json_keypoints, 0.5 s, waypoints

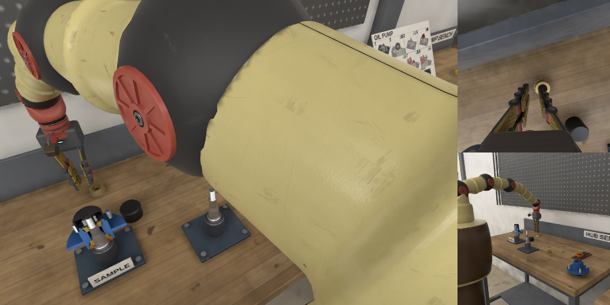R 763 390 56, -1 -1 -100, 0 -100 1, 21. Base. Camera 86 150 595, 75 -23 -62, -31 -95 -2
{"arm": {"points": [764.1, 391.0, 176.0, 763.2, 410.3, 55.8, 763.3, 369.4, 56.2]}, "base": [0.0, 0.0, 0.000]}

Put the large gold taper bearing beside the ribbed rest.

{"arm": {"points": [763.5, 389.6, 170.4, 763.6, 409.8, 50.4, 763.6, 368.9, 50.5]}, "base": [0.2, 0.3, 0.000]}
